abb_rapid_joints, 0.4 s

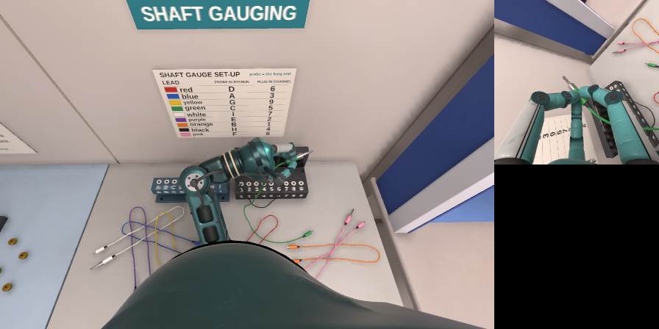R joints -8 7 125 -100 -83 -125, 414 -192 1252, 19 -87 -46, 4 48 -88, 4, tips 0 -4 146, 11 6 152, -12 7 151. Torso joints 845. Base. Camera 100 -14 1728, 55 -11 -83, -20 -98 0
MoveAbsJ [-8.2,7.5,125.2,-99.7,-82.7,-124.8], vmax, fine, tool0;
g_MoveTo 3.5;
Set_thumb [0.0,-3.6,146.2];
Set_index [11.2,6.5,151.6];
Set_middle [-11.8,6.8,151.3];
Set_torso [844.8];
Set_base [0.0,0.0,0.0];

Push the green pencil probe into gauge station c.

MoveAbsJ [-12.7,17.1,129.3,-104.5,-81.9,-136.2], vmax, fine, tool0;
g_MoveTo 0.0;
Set_thumb [0.0,-2.9,146.0];
Set_index [-3.7,-1.9,142.6];
Set_middle [2.9,-1.7,142.4];
Set_base [-0.1,0.0,0.0];
